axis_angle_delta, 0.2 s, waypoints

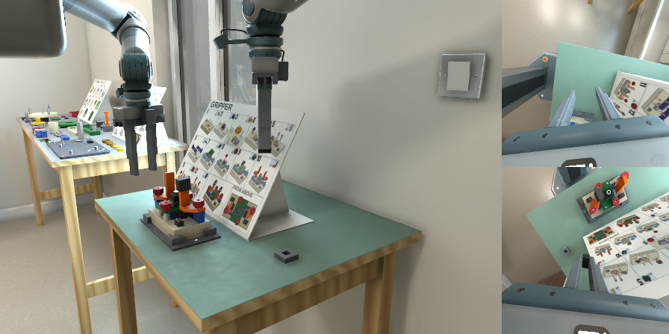R 463 -172 214, 0 0 -100, 59 81 0, 15. L 331 190 100, 0 0 -100, 94 34 0, 50. Base. Camera -1 -801 367, 55 80 -25, 83 -56 0

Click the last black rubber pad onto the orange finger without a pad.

right position: -4.6 4.9 -1.3; rotation: 0.00 0.00 1.00 10.5; gripper: 0.7
left position: 0.0 0.0 0.0
base: 0.0 0.0 0.0
